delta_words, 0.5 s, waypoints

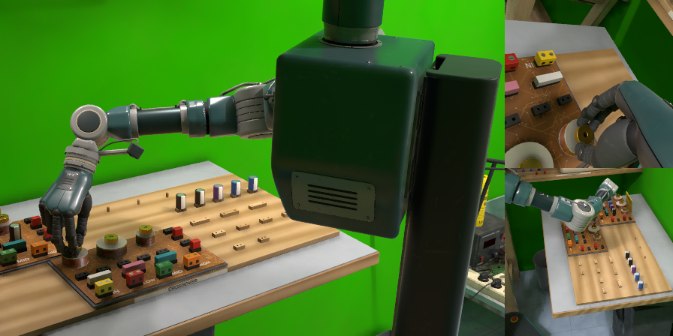R -299 646 1245, 1 100 1, -31 1 -95, 17, tips 13 28 124, 25 60 126, 7 62 125, -10 40 63, -21 40 56. Base. Camera 705, 2 36 93, 100 -4 0

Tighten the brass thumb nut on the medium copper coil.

R down 1 cw 54 tipleft 1 close 15t505520494i497489496m499491496r500500496l500501497 B500500500
